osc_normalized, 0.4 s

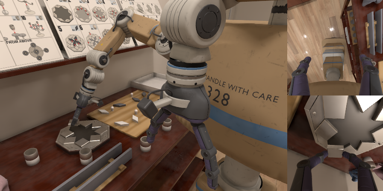R 274 -629 825, 39 -22 -89, 51 86 1, 37, tips 0 -27 146, 0 26 146. L 284 -32 1032, 0 0 -100, 0 -100 0, 126, tips 0 75 146, 0 -74 147. Base. Camera 513 140 1276, -59 -70 -40, -77 64 1

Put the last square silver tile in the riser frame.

[0.004, -0.002, -0.069, -0.008, 0.008, 0.005, 0.65, 0.000, -0.022, 0.005, 0.000, 0.030, 0.008, 0.000, 0.000, 0.000, 0.000, 0.000, 0.000, -1.00, 0.000, 0.000, 0.000, 0.000, 0.000, 0.000, 0.000, 0.000, 0.000]
